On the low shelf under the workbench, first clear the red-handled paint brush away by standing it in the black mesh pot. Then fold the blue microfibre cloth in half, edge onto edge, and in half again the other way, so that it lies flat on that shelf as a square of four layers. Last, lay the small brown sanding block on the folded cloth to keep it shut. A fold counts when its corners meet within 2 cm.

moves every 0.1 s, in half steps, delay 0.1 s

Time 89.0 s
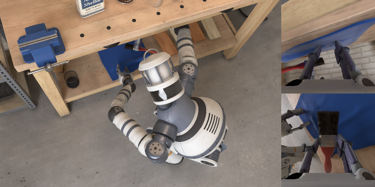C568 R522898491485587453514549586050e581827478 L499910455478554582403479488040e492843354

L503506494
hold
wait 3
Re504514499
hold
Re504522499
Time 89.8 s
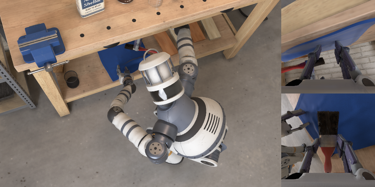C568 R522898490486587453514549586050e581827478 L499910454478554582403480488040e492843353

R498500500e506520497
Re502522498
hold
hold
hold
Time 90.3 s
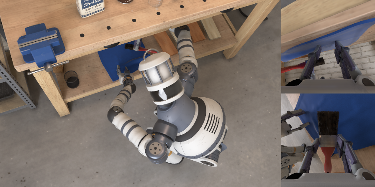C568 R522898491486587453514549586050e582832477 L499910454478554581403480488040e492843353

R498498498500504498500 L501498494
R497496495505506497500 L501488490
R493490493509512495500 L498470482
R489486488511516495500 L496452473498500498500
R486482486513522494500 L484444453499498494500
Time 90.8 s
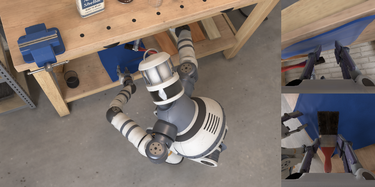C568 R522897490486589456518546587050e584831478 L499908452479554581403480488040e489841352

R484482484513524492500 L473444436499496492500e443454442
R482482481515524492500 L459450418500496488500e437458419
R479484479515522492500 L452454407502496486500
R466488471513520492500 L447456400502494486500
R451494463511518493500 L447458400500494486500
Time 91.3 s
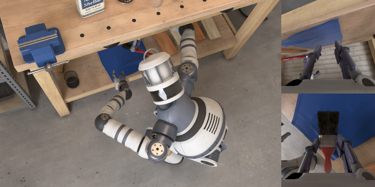C568 R518893486484594469536535587050e588828478 L493896438480556580402486485040e476829337

R434500453511518493500 L445460400500494486500
R425502447511516493500 L443460401502494486500
R419504444511516495500 L436460404504494488500e484462381
R419504442511516495500e423516487 L430460410503496492500e492466384
R419506444511516495500 L423462415505496497500
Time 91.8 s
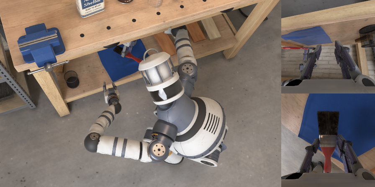C568 R501893475487597482552522582050e576829477 L478885411482557580402498479040e468819310

R419506442511516495500 L416462418508496499500
R417504444511516495500 L414462421508496501500
R419504442511516495500 L412464421508494501500
R419504444511514495500 L410462423510494503500
R419506444511514495500 L412462421510496503500
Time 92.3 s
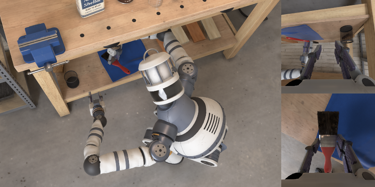C568 R483894462490599491563513577050e554832471 L461877393480553582403501477040e470812284

R419506444511516495500 L412462421510496503500
R419504442513516496500 L414464423508496503500
R425504445512514498500 L421468431508494501500
R430502452510512497500 L432472440506494501500
R448502465506510499500 L451480457504496501500
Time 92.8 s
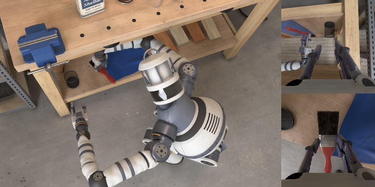C568 R462896447495600502573502568050e531832455 L437867372476546586404501473040e477810268

R465502477504506499500 L467486473504498503500
R483502490 L484492488
hold
hold
hold
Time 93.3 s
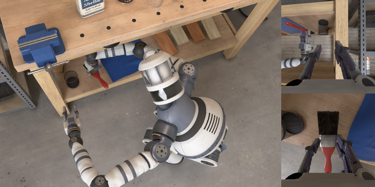C568 R454896442497600505577499564050e523831445 L430864366474543586404501471040e479810265

hold
hold
hold
L500502502
hold
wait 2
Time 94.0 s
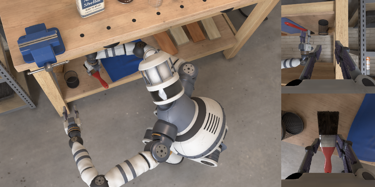C568 R454896442496600505577499564050e523831445 L430864366474543586404500471040e479811265

R500514498502502500500
R501532496
R503548494
R505554493
R503548494
R503538496
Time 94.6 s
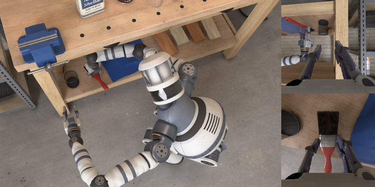C568 R454904441497600506577499564050e523835443 L430864366474543586404500471040e479811265

R500524500
R500516500
R500508500
hold
R500500500
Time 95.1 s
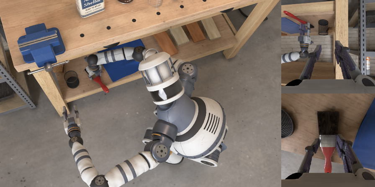C568 R455910440496600506577499564050e522838442 L430864366474543586404500471040e479811265

hold
hold
R500500500500500500516
hold
hold
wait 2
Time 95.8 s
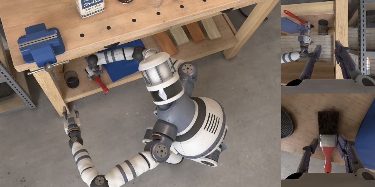C568 R455911441496600506577499564066e523838442 L430864366474543586404500471040e479811265

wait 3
R505484493502500500500
R514470484506500503500
R526468469514500512500e531490551
R541478455523498521500e535496553
R550490442532498529500e531500541
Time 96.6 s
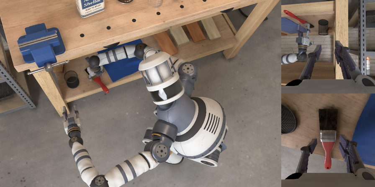C568 R456907438495599509577498564066e526836447 L430864366474543586404500471040e479811265

R555496439536500531500e516504518
R553500437536500531500
R551498438534500531500
R544498447529500526500
R534498460522500519500
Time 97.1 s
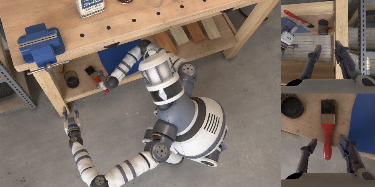C568 R469904423468587539577500564066e529838451 L430864366474543586404500471040e479811265

R517500478513500512500
R507500491
hold
hold
hold
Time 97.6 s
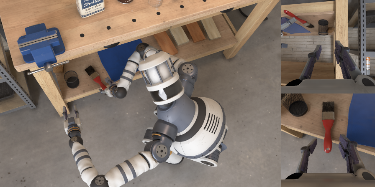C568 R474904418460579547577501564066e527840448 L430864366474543586404500471040e479811265

R500500500500500498479
hold
hold
hold
hold
hold
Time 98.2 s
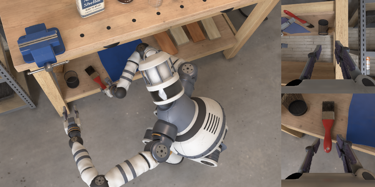C568 R474904418460579547577500564045e527840448 L430864366474543586404500471040e479811265

R498508502
R497522504
R495534503502500500500
R496540501
R496536501
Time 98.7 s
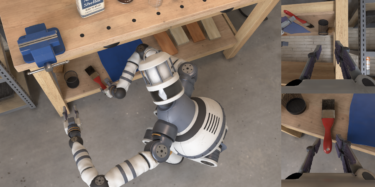C568 R473907418461579547577500564045e527841447 L430864366474543586404500471040e479811265

R500528500
R500516500
R500508500
hold
hold
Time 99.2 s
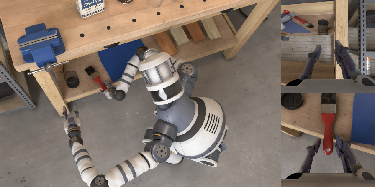C568 R473913419460578548577500564046e527845446 L430864366474543586404500471040e479811265

hold
R500500500500500500460
R500500500500500500460
R500500500500500500460
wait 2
R500500500500500500462
hold
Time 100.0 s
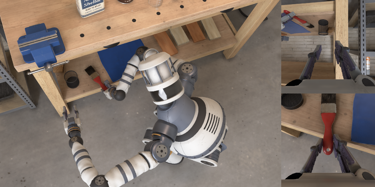C568 R473914419460578548577500564030e527845446 L430864366474543586404500471040e479811265

hold
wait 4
R500488500
R500476500
R500458500
R500448500
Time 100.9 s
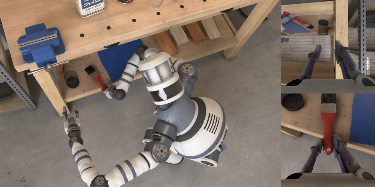C568 R473911419460579547577500564030e527844446 L430864366474543586404500471040e479811265

R500452500
R498466502
R500484502
hold
hold
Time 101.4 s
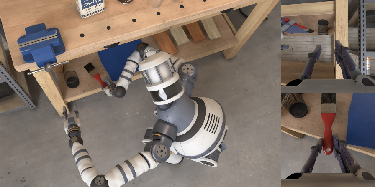C568 R473902419461579547577500564030e527839448 L430864366474543586404500471040e479811265

hold
R499494508503500505500
R495486520509498509500
R493474539516494516500
R490462555525490522500
R486452573530490528500
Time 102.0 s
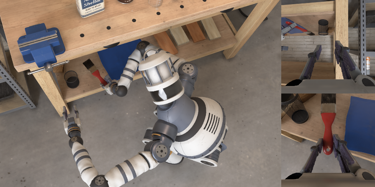C568 R472899424453572552575501566030e528838450 L430864366474543586404500471040e479811265

R483446580530488530500
R480442588528488530500
R478442588527488526500
R474444587523488523500
R472444585519488523500
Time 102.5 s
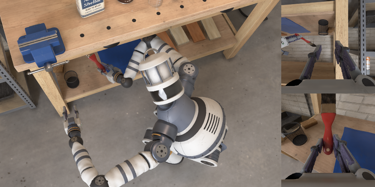C568 R467885444434545560567501574030e536831460 L430864366474543586404500471040e479811265

R475448579517488521500
R480454570516490518500
R485468550510494514500
R492480531507496509500
R496490516
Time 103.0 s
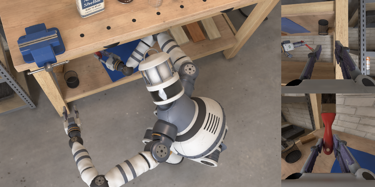C568 R462875460424528558561500579030e547825468 L430864366474543586404500471040e479811265

R499496506
hold
hold
Re506510503
Re519536507
R498500500e531560508
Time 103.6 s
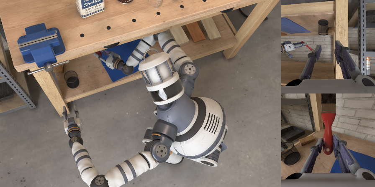C568 R462874462423526558560500580030e548825469 L430864366474543586404500471040e479811265

Re537568507
Re536566503
Re535564499
Re533568492
Re532568488
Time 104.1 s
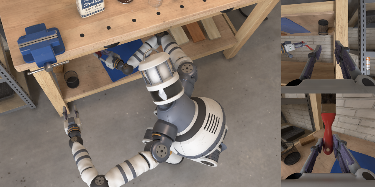C568 R462874462423526558560500580030e556840470 L430864366474543586404500471040e479811265

Re530566484
Re527566478
Re526568471
Re525568467
Re524568461
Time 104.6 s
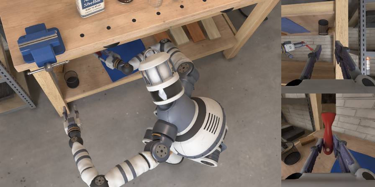C568 R462874462423526558560500580030e562856465 L430864366474543586404500471040e479811265

Re519556464
hold
hold
hold
R492498497507496495500
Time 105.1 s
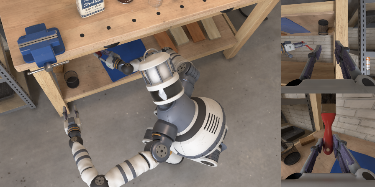C568 R462874462423526558560500580030e566866459 L430864366474543586404500471040e479811265

R481496493516490490500e482476514
R461492487531480480500
R446490482544472472500
R435486477558466464500
R431484474564464462500
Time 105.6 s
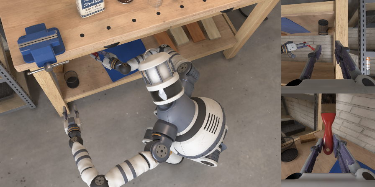C568 R456873460420525555552483584030e560861461 L430864366474543586404500471040e479811265

R429480472568462463500
R431478472570462463500
R435476475571462465500
R437476475573462468500
R439476477575462472500
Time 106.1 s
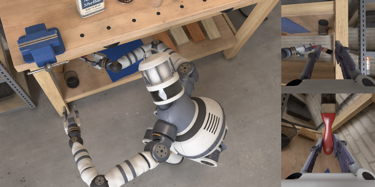C568 R438868454413524542510423564030e547850462 L430864366474543586404500471040e479811265

R440474478574462474500e461452493
R444472480576464476500e463450491
R448472481576466478500e465450489
R452472483579466481500e467450487
R456476486579466483500
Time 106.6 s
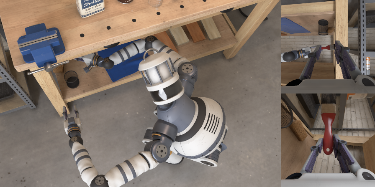C568 R423862449407522529478402503030e538838460 L430864366474543586404500471040e479811265

R457478490579468485500
R461482493581470487500
R463486493582470489500
R466490495582470491500
R470498498582472493500
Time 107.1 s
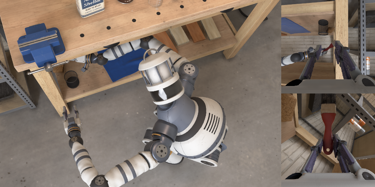C568 R413858447403518517475428436030e530827455 L430864366474543586404500471040e479811265

R474506498581474495500
R480514501577476497500
R483516504569480499500
R488516502551486499500
R492512501532492500500
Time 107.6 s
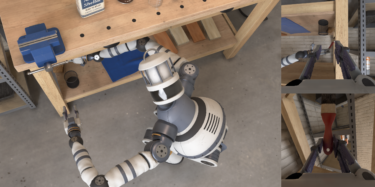C568 R407859447401514507491485402030e526826450 L430864366474543586404500471040e479811265

R496506499516496500500
hold
hold
hold
R498516502498498498500
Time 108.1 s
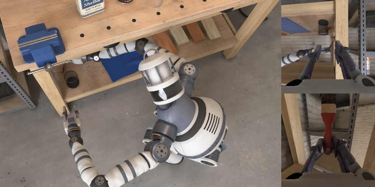C568 R406861447401514505495500400030e525828449 L430864366474543586404500471040e479811265

R495532503499498494500
R497546504499498494500
R501548504501498494500e499538490
R511544508e512534504
R523530509500500498500
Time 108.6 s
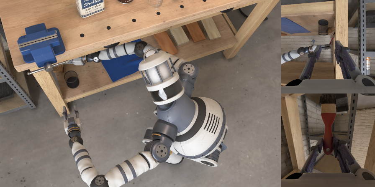C568 R405870448402518503497500400030e524833447 L430864366474543586404500471040e479811265

R531514510
R535504509
R537500511
R537500511
R537498511
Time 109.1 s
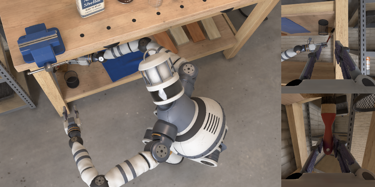C568 R413873450402519504496500400030e530833453 L430864366474543586404500471040e479811265

R537498511
R537500511
R535498511
R531500510
R525498508
